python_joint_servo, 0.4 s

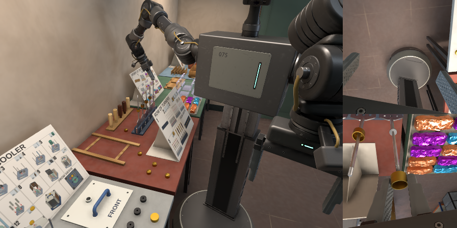R joints 40 127 -119 88 -49 39 102, -174 -660 288, -26 39 -89, -83 -55 0, 22. L joints 129 21 -128 85 -72 38 147, 581 252 465, 0 0 -100, 0 -100 0, 110. Torso joints 836. Camera 917 219 747, -74 -48 -47, -56 83 3
right.servo_j([0.702, 2.214, -2.076, 1.544, -0.858, 0.679, 1.787])
right.gripper.move(0.022)
left.servo_j([2.249, 0.369, -2.240, 1.476, -1.251, 0.658, 2.569])
left.gripper.move(0.110)
torso.move(0.836)

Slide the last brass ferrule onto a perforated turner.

right.servo_j([0.726, 2.207, -2.102, 1.546, -0.848, 0.663, 1.794])
right.gripper.move(0.000)
left.servo_j([2.249, 0.371, -2.239, 1.478, -1.251, 0.657, 2.570])
